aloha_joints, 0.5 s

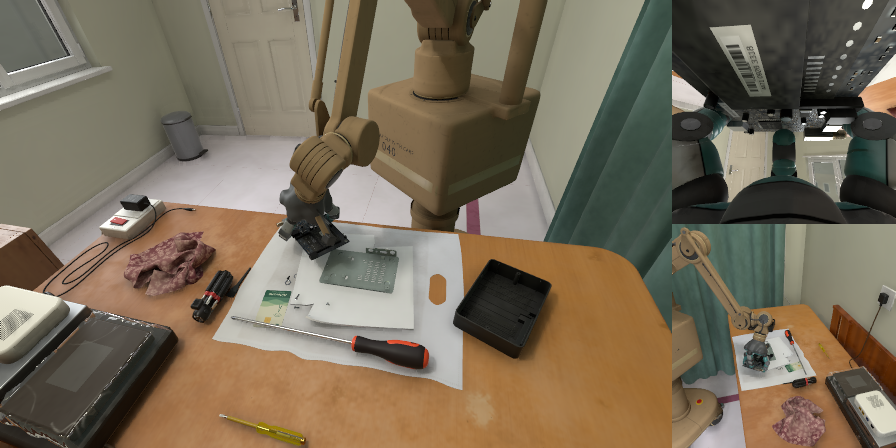R joints -27 61 153 -32 104 53, 545 136 69, 2 -57 -82, 86 -40 30, 60, tips 0 -63 120, 50 29 119, 2 -1 112. Torso joints 122. Camera 726 715 508, -32 -71 -62, -87 48 -10
[-0.472, 1.062, 2.664, -0.567, 1.813, 0.919, 0.46, 0.000, -0.063, 0.120, 0.050, 0.029, 0.119, 0.002, -0.001, 0.112, 0.122]

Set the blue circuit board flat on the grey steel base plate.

[-0.583, 1.056, 2.682, -0.609, 1.728, 0.769, 0.34, 0.000, -0.054, 0.120, 0.041, 0.022, 0.119, 0.000, -0.002, 0.112, 0.122]
